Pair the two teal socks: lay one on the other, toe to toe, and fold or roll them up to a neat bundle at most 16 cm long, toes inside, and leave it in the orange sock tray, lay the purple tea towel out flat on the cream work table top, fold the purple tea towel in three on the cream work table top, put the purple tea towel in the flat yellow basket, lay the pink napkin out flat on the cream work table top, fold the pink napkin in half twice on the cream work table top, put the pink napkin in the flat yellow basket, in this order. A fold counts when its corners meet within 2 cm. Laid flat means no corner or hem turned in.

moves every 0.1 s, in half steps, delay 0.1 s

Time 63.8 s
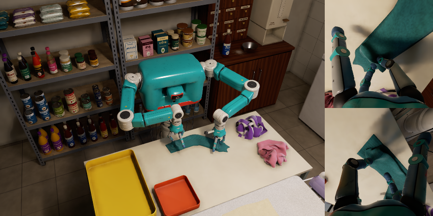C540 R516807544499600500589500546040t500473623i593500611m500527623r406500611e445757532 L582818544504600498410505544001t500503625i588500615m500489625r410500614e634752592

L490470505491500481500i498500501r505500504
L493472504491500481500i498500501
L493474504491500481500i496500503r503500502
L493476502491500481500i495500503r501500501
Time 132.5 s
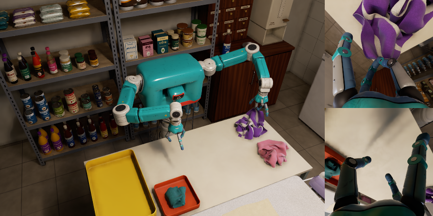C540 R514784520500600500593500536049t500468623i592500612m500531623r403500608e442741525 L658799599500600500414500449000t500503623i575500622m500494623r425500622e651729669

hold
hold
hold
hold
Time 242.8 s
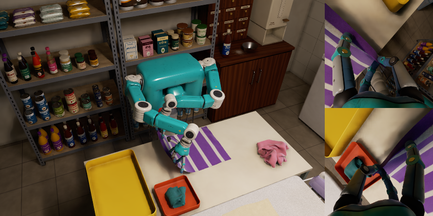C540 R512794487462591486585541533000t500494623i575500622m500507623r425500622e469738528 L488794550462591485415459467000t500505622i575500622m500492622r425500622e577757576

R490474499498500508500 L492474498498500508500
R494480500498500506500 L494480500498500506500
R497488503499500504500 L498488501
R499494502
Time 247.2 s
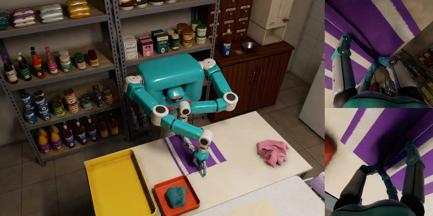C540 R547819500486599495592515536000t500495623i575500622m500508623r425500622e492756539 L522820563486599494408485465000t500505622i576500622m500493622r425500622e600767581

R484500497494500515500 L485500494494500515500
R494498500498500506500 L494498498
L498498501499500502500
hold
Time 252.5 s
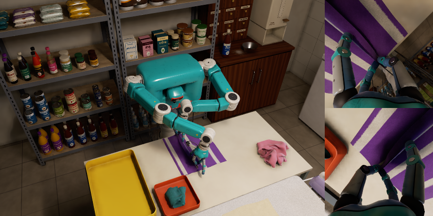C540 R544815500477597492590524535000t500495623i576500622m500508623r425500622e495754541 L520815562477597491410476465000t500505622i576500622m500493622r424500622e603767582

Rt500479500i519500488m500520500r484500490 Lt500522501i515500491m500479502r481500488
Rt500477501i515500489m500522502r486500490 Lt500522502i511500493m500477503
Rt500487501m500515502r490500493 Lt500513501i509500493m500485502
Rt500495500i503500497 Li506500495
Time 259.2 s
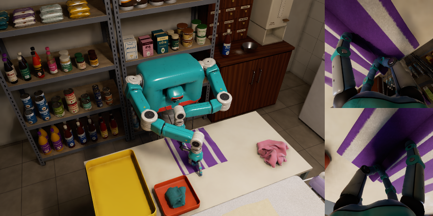C540 R543822503499600501593500536000t500496623i575500622m500504623r424500622e478758532 L522822559500600500407500464000t500505623i576500621m500497625r425500622e592764578

R516496509e519494508 L517498507
R512498508 L511498505
R505498504
hold
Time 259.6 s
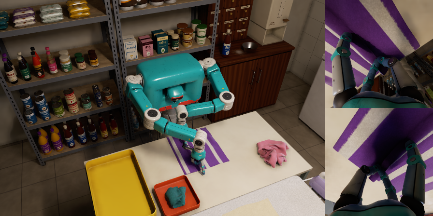C540 R546821504499600501593500536000t500496623i575500622m500504623r424500622e481757533 L525822560500600500407500464000t500505623i576500621m500497625r425500622e594764579

hold
hold
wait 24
R498498501501500498500 L498498501501500498500
R498500501501500496500 L498498501501500496500
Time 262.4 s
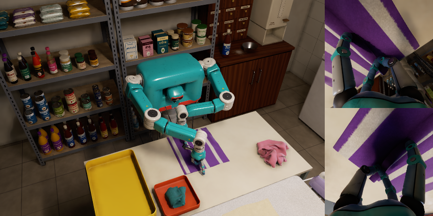C540 R546821504500600501593500536000t500496623i576500622m500504623r424500622e481757533 L525822560500600500407500464000t500505623i576500621m500497625r425500622e594764579

R496502501501500496500 L496500501502500494500
R496502501501500496500
L498498499501500498500
hold
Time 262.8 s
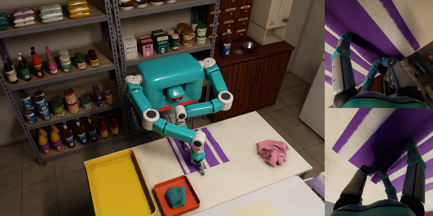C540 R545822504502600502593497536000t500496623i576500622m500504623r424500622e479758532 L524822560503600501407503464000t500505623i576500621m500497625r425500622e592763578

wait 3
Rt500508494i503500499m500485489r497500499 Lt500490493i503500499m500517488r497500499
Rt500495498i512500494m500501496r489500494 Lt500504498i511500494m500499496r488500494
Rt500484500i515500491m500517500r484500490 Lt500516500i513500493m500482498r486500492
Rt500482501i515500490m500521501 Lt500517500i514500491m500478500r489500493
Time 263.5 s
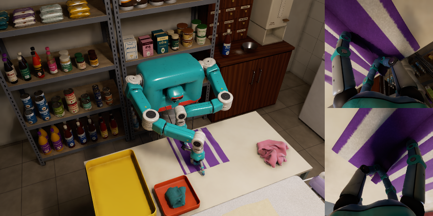C540 R545822504503600502593497536000t500493622i583500619m500505621r418500619e479758532 L524822559503600501407503464000t500508623i582500618m500497623r418500619e592763578

Rt500485501r490500492 Lt500514501i511500492m500481501r490500493
Ri507500494r493500494 Lt500507500m500488501r491500493
Rt500497500i503500497 L499498502i504500496m500495500r494500495
Li502500498
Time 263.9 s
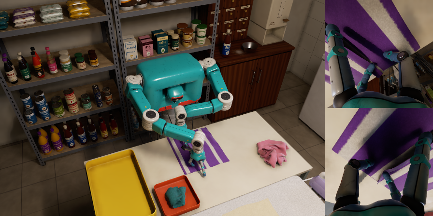C540 R546822504503600502593497536034t500476623i595500610m500524623r405500610e479758532 L524822559503600501407503464034t500524623i595500610m500476623r405500610e592763578

Ri503500497
Ri503500497 Li503500497
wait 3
Rt500494500m500507500 Lt500506500m500494500
Rt500485500m500515500 Lt500514500m500486500
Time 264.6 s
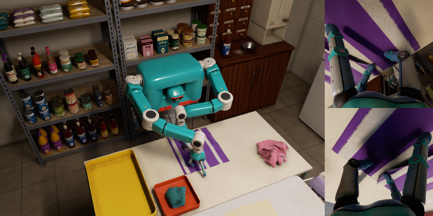C540 R546822504503600502593497536038t500474623i593500611m500526623r404500608e479758532 L524822559503600501407503464038t500526623i594500610m500474623r404500609e592763578

Rt500478500m500522500 Lt500521500m500478500
Rm500518500 Lt500518500m500481500
Rt500490500
hold
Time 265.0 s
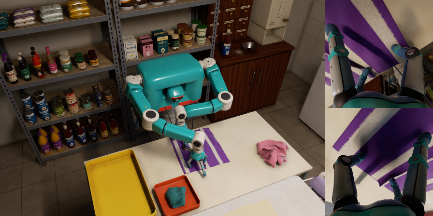C540 R545822504503600502593497536078t500454623i593500611m500545623r404500608e479758532 L524822559503600501407503464077t500546623i594500610m500455623r404500609e592763578

hold
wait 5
R503492503 L499492502498500501500
R507484504499500502500 L501486502497500503500
R509478505499500504500 L504478501499500504500
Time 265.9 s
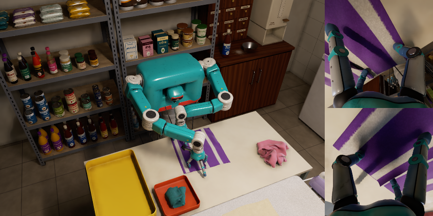C540 R546822504503600502593497536083t500451623i593500611m500548623r404500608e479757532 L524822559503600501407503464083t500549623i594500610m500452623r404500609e592763578

R511474505496500505500 L505474504499500504500
R509472505 L507472504
R507470504 L507470504
R505470504 L507470506
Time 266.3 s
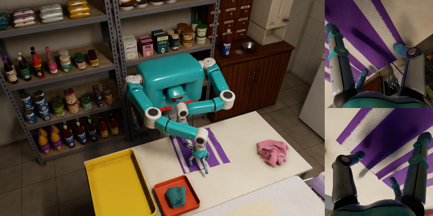C540 R548817505500600500593500536083t500451623i593500611m500548623r404500608e482754534 L526817560500600499407500464083t500549623i594500610m500452623r404500609e595760579

R503470503 L507470506
R503474505 L507474506
R501480504 L505480506
R499488502 L503490503
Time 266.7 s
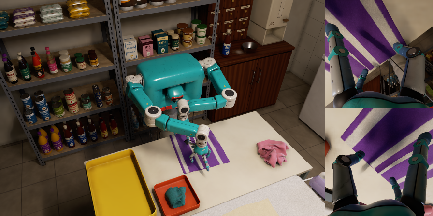C540 R549812505500600500593500536083t500451623i593500611m500548623r404500608e482752533 L527812561500600499407500464083t500549623i594500610m500452623r404500609e597758579

hold
hold
R498496501
hold
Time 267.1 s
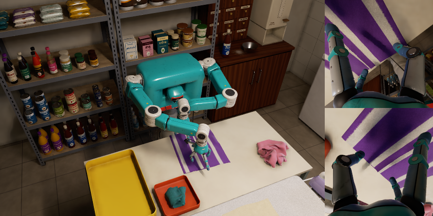C540 R549810505500600500593500536083t500451623i593500611m500548623r404500608e482751533 L527811561500600499407500464083t500549623i594500610m500452623r404500609e597757579

R498498501
R494510500500504500500 L499510502500504500500
R488522497500506500500 L499522502500506500500
R483532495500508500500 L498530499500508500500
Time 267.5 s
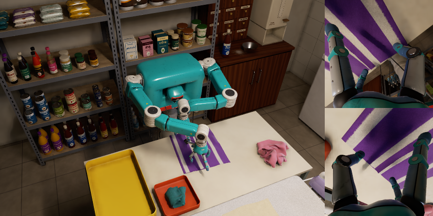C540 R548812505500600500594500535083t500451623i593500611m500548623r404500608e482752533 L527812561500600500406500466083t500549623i594500610m500452623r404500609e597758579

R482534497500508500500 L499532498500510500500
R484530497500508500500 L500532500500508500500
R487524496500508500500 L501526502500506500500
R492512498 L501514502
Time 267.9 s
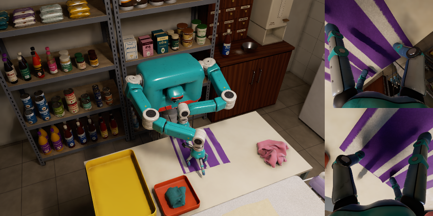C540 R545820504500600501596500529083t500451623i593500611m500548623r404500608e479756532 L528820560500600500404500471083t500549623i594500610m500452623r404500609e597761579

hold
hold
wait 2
R499502502 L500502500
R500508500 L498508499
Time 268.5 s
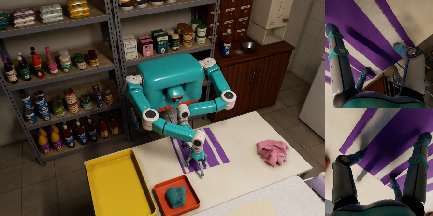C540 R544821504500600501596500528083t500451623i593500611m500548623r404500608e478757532 L528821560500600500404500472083t500549623i594500610m500452623r404500609e597762580

R502510501e504500501 L498510501
R501506502 L499508502
R499502502
R499500502m500501500 L499502502
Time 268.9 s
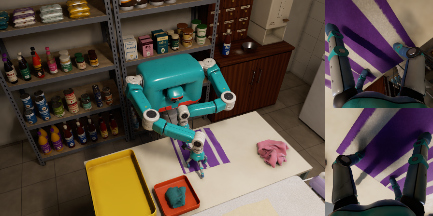C540 R544823504500600501596500528083t500451623i593500611m500548623r404500608e479757532 L528823560500600500404500472083t500549623i594500610m500451623r404500609e597764579

hold
hold
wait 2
R498500499500498500500m500502500 L496502499499498502500
R497498497500496500500 L490502497499496502500m500500501
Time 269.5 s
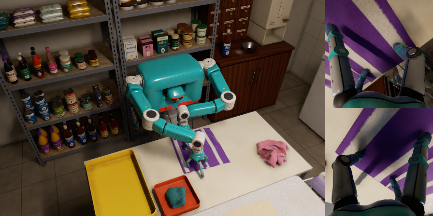C540 R544823504500600501596500528083t500451623i593500611m500548623r404500608e479757532 L527823560501600500404501472084t500549623i594500610m500451623r404500609e597764579

R495498494500494500500m500502501 L483502493499494502500
R493498494500492500500 L478502489499492502500
R493500494500492500500 L479502487499492502500m500504501
R496500493499492502500 L481502488499492502500t500497500i502500499m500506501
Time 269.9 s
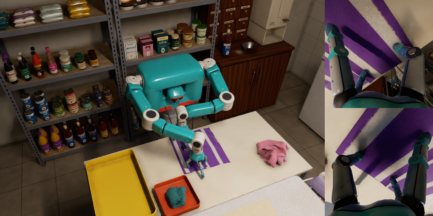C540 R544823503500600501595500532085t500452623i593500611m500550623r404500608e478757532 L525823559501600500405501468086t500548623i594500610m500448623r404500609e593764579

R495500494499494502500t500503500i503500498m500495500r500500501 L482502490499494502500t500492500i499500500m500513500r503500503
R497500495500494500500t500508499i501500499m500487499r503500503 L487502494499496502500t500487499i497500503m500521499r505500504
R497500497t500513499i497500502m500479498r505500504 L493502496t500489498i495500504m500521498r505500504
Rt500512499i495500504m500482498r507500506 L496502499499498502500t500491498i495500504m500514498r505500504
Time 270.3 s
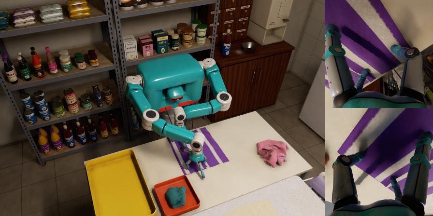C540 R543823501500600501593499537079t500455623i594500610m500548623r404500609e479758532 L521823557501600500407501464072t500541623i593500611m500455623r406500611e590764578

Rt500509499i495500504r506500505 Lt500493499i495500504m500508499r505500504
Rt500507500i495500504r504500503 Lt500496501i494500504m500503501r505500504
Ri494500504m500498500r502500501 Lm500500501
Ri497500502r499500499 Li499500501r500500499
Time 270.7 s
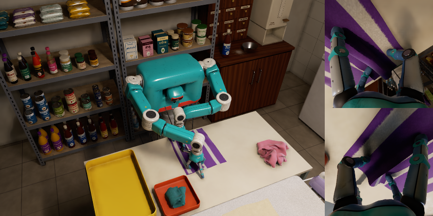C540 R543823501500600501593500537050t500467622i589500615m500531621r412500615e478758532 L521823556500600500407500463048t500531622i588500615m500469621r412500615e589764578

Ri499500500m500500501 Li501500499r496500497
Ri502500499r499500499 Li503500498m500499501r496500497
Ri503500498m500501501r499500499 Li505500496r498500498
R499492502i504500497r498500498 L499494502i507500494r498500498
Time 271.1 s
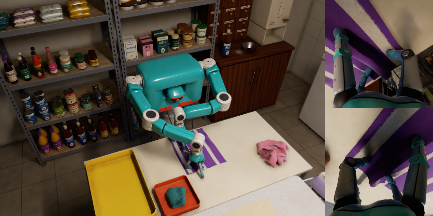C540 R543823501500600501593500537048t500469622i586500616m500531622r412500615e479758532 L521823556500600500407500463048t500531622i586500617m500468622r410500614e590764578

R499486502t500500501i505500496r497500498 L499486502m500499501
R500478500i506500495r497500497 L499478502i506500495r497500498
R498470501500502500500t500490501i509500492m500509501r493500495 L501472502t500506501i506500495m500496501r495500496
R498468501t500482500m500517500 L501472502t500514501m500488501
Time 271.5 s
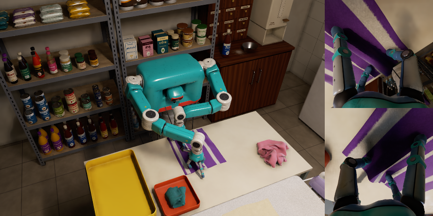C540 R543821501500600501593500537049t500469623i590500614m500532623r409500613e478757532 L521821556500600500407500463049t500530622i590500614m500467623r408500612e590763578

R498472499i505500495m500515500 L501474502500502500500t500517500i506500495m500485500
R500482500 L501484502t500512500i503500497
Ri502500498 L499492502i503500497r499500499
R499498502m500502500 Lm500497500
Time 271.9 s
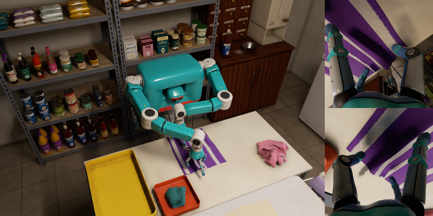C540 R543816501500600501593500536081t500452623i593500612m500547623r404500609e477754531 L521817557500600500407500464078t500547623i595500610m500455623r404500609e590761577

Ri502500498
R498496501t500505500i504500496m500495500 L499496502t500496500m500505500
R498490501t500512500m500488500 L501490502t500488500m500512500
R498482501t500512500m500488500 L503482503t500488500m500512500
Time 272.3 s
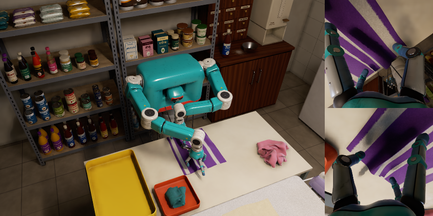C540 R542815501500600501593500536073t500457623i592500613m500544623r404500608e477754531 L521816557500600500407500464073t500544623i596500608m500456623r404500608e590760577

R494480505t500512500m500488500 L509480505t500488500m500512500
R489480507t500512500m500488500 L519482508t500488500m500512500
R484482512t500512500m500488500 L530482511t500487500m500512500
R478484517t500512500m500488500 L542482514t500487500m500512500
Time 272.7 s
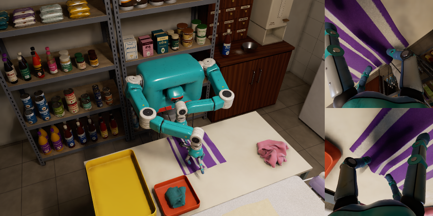C540 R541812502500600501593500536047t500470623i592500612m500531623r404500608e475752530 L524813558500600500407500464047t500530624i596500608m500469623r404500608e593759578

R470484523m500490500 L554484516t500496500m500507500
R465484525t500504499i504500497m500493498r501500501 L562486516t500495498i499500501m500508498r501500501
R465486527t500503500i504500496m500497500r500500499e455486489 L568486516t500496500i501500500m500503500r500500501
R464486531t500503499m500496499r501500500 L572488517t500496499i500500501m500504499e566500530
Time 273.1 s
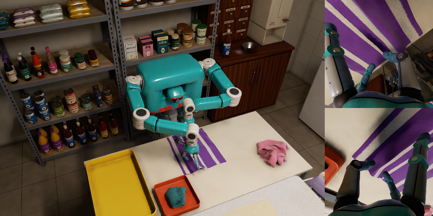C540 R535809506500600501593500536027t500480623i593500611m500520622r404500609e466750527 L536810561500600500407500464027t500520623i596500609m500479623r404500609e604757581

R464486535t500507497i499500500m500489496r503500503 L577490521t500493497i496500503m500510496r503500503
R466490536t500501500i502500499m500499500r499500500 L579492521t500499500i499500500m500501500r500500499
R471488535t500504499i499500501m500494498r501500501 L578488517t500496499i499500501m500506498r500500499
R472492538t500496502i502500499m500504502r499500499 L575488516t500503502i503500498m500497502r498500498
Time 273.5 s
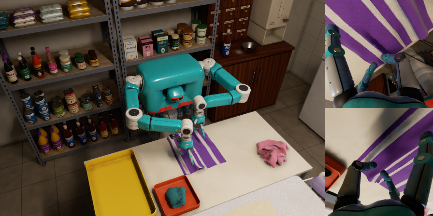C540 R527807514500600501593500536017t500484622i595500609m500515621r405500609e455748525 L555808565500600500407499464017t500515622i594500610m500485621r407500611e623756591

R477494537t500502499i499500501m500496499r501500500 L569490514t500498499i501500500m500504499r498500498
R482496534t500498501i501500499m500504502r497500497 L564492511t500503501i501500499m500497502r497500497
R487496538r498500498e485490500 L555492504
R490496541r498500498 L546494499
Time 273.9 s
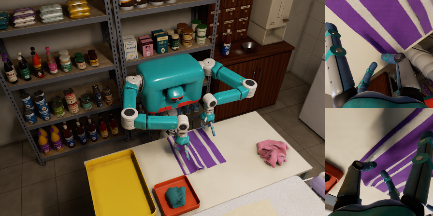C540 R523807521500600501593500536018t500484622i595500609m500515622r407500612e451748525 L568806566500600500407500464017t500516622i596500609m500485622r407500612e632755598

R493496544t500499501 L535494496
R495498544r498500498 L526496491
R496496543r496500496 L519496485
R497496545 L517498478
